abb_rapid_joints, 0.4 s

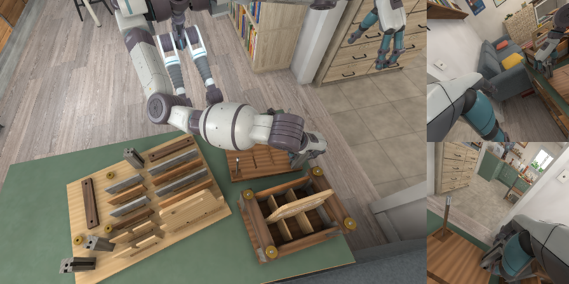R joints 105 1 -51 62 71 -79 -34, 868 204 840, 0 0 -100, 16 99 0, 33, tips 22 30 153, 34 84 155, 10 83 154. L joints 83 72 -13 110 71 -94 24, 679 499 1046, 0 1 -100, -100 -1 0, 119, tips 21 14 152, 30 -130 154, 6 -130 154. Torso joints 280. Camera 1088 -155 1523, -49 11 -86, 34 94 -7
T_ROB_R: MoveAbsJ [104.8,1.3,-50.7,61.6,71.0,-79.0,-33.5], vmax, fine, tool0;
T_ROB_R: g_MoveTo 32.5;
T_ROB_R: Set_thumb [21.6,30.3,153.2];
T_ROB_R: Set_index [33.6,83.5,154.7];
T_ROB_R: Set_middle [9.6,82.9,154.4];
T_ROB_L: MoveAbsJ [83.0,71.5,-13.3,110.4,71.4,-93.8,23.6], vmax, fine, tool0;
T_ROB_L: g_MoveTo 119.0;
T_ROB_L: Set_thumb [21.4,13.5,151.9];
T_ROB_L: Set_index [29.9,-129.6,153.6];
T_ROB_L: Set_middle [5.8,-130.1,154.5];
Set_torso [279.9];

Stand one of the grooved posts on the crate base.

T_ROB_R: g_MoveTo 53.3;
T_ROB_R: Set_thumb [21.7,21.0,153.2];
T_ROB_R: Set_index [33.6,95.0,154.7];
T_ROB_R: Set_middle [9.6,94.0,154.5];
